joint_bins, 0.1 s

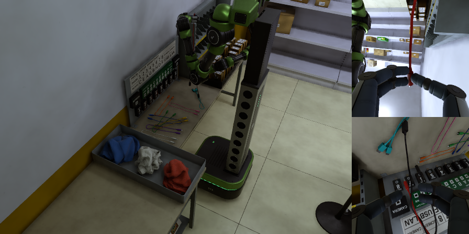R joints -58 -37 121 -50 -87 -8, 329 -114 190, 75 26 -61, -11 96 27, 28, tips 0 -23 130, 12 22 130, -12 22 130. L joints -20 16 141 40 -80 -111, 400 -115 653, -18 -97 -17, 98 -18 -1, 2, tips 0 9 127, 12 -10 131, -12 -10 131. Torso joints 760. Base. Camera -429 1687 1490, 35 -66 -67, -88 -48 1

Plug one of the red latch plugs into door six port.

128 128 128 128 128 128 57 128 128 128 128 128 128 128 128 128 128 128 128 128 128 128 0 128 128 128 128 128 128 128 128 128 128 128 128 128
